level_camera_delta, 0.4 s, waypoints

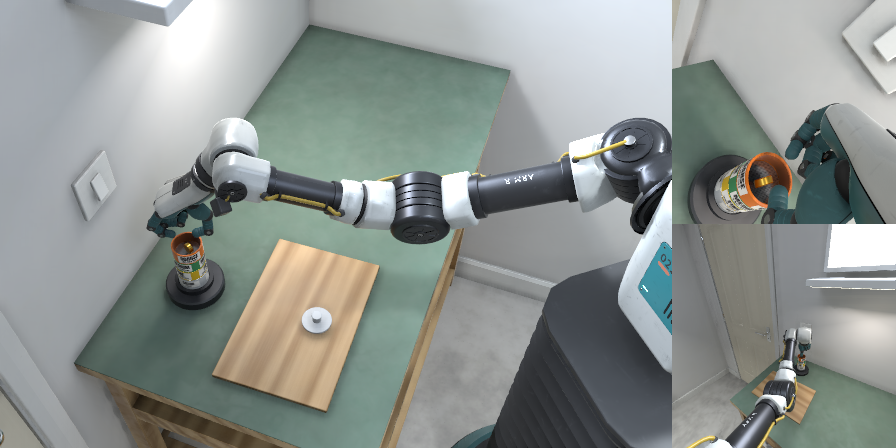R -256 956 778, 0 100 0, -100 0 -7, 15, tips 17 25 107, 17 68 108, 6 43 74, -10 40 65, -22 39 57. Base. Camera 1103, 1 76 65, 100 -1 0

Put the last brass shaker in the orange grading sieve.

R499493500501500501501t500499500i499500500m500500500r500500501l500500502 B500500500
